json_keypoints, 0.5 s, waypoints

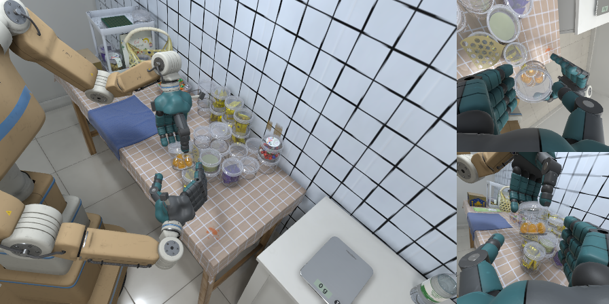R 551 83 199, -5 100 0, 97 5 25, 125, tips 0 -77 181, 43 74 184, 14 74 184, -14 74 184, -43 74 184. L 529 194 265, 23 -41 -88, 44 -76 48, 80, tips 0 56 180, 43 -51 184, 14 -51 184, -14 -51 184, -43 -51 184. Camera 654 -508 990, 5 68 -73, 99 6 13
{"right": {"points": [557.7, -36.3, 199.8, 481.2, 79.8, 181.3, 621.7, 87.2, 217.6], "thumb": [0.0, -77.1, 180.5], "index": [42.7, 74.0, 183.8], "middle": [14.2, 74.0, 183.8], "ring": [-14.2, 74.0, 183.8], "little": [-42.7, 74.0, 183.8]}, "left": {"points": [501.5, 243.9, 370.9, 551.4, 155.8, 289.2, 507.5, 232.6, 241.5], "thumb": [0.0, 55.7, 180.0], "index": [42.7, -50.6, 183.7], "middle": [14.2, -50.7, 183.7], "ring": [-14.2, -50.6, 183.7], "little": [-42.7, -50.5, 183.7]}}

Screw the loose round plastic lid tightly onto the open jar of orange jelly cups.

{"right": {"points": [554.4, 25.8, 198.6, 478.3, 142.4, 179.9, 619.7, 148.9, 216.4], "thumb": [0.0, -77.7, 180.4], "index": [42.7, 74.4, 183.9], "middle": [14.2, 74.4, 183.9], "ring": [-14.2, 74.4, 183.9], "little": [-42.7, 74.4, 183.9]}, "left": {"points": [500.9, 244.0, 371.2, 548.5, 161.3, 286.6, 510.8, 226.9, 245.2], "thumb": [0.0, 30.3, 177.1], "index": [42.7, -38.9, 182.6], "middle": [14.2, -38.9, 182.6], "ring": [-14.2, -38.9, 182.6], "little": [-42.7, -38.8, 182.6]}}
